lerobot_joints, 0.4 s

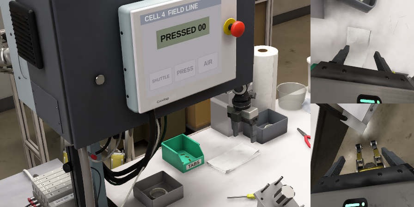R joints 117 13 -81 96 -62 101 -93, 341 11 216, 0 0 -100, 0 -100 0, 110. L joints 96 38 80 40 -88 -92 62, 355 714 82, 3 8 -100, 64 76 8, 74. Torso joints 391. Camera 2001 717 1033, -88 -18 -44, -17 98 -6
{"right_j1.pos": 117.0, "right_j2.pos": 12.9, "right_j3.pos": -81.4, "right_j4.pos": 95.6, "right_j5.pos": -61.9, "right_j6.pos": 100.8, "right_j7.pos": -92.5, "right_grip.pos": 100, "left_j1.pos": 96.3, "left_j2.pos": 38.0, "left_j3.pos": 80.3, "left_j4.pos": 39.9, "left_j5.pos": -88.0, "left_j6.pos": -92.4, "left_j7.pos": 61.7, "left_grip.pos": 68, "t1.pos": 391.4}

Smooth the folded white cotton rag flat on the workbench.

{"right_j1.pos": 117.0, "right_j2.pos": 12.9, "right_j3.pos": -81.4, "right_j4.pos": 95.7, "right_j5.pos": -61.9, "right_j6.pos": 100.8, "right_j7.pos": -92.5, "right_grip.pos": 100, "left_j1.pos": 91.7, "left_j2.pos": 40.0, "left_j3.pos": 83.0, "left_j4.pos": 42.5, "left_j5.pos": -86.7, "left_j6.pos": -91.3, "left_j7.pos": 59.0, "left_grip.pos": 44, "t1.pos": 391.4}
